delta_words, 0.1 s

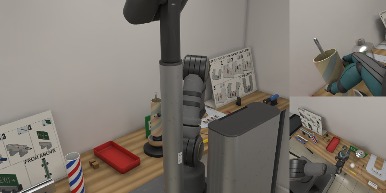R 22 630 1306, -93 35 16, 17 0 99, 52, tips 13 7 104, 17 71 105, 4 71 105. Base. Camera 831, -2 39 92, 100 6 0

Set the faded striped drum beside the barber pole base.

R right 1 up 58 away 1 tipaway 0 close 16t503537491i499477496m500488498
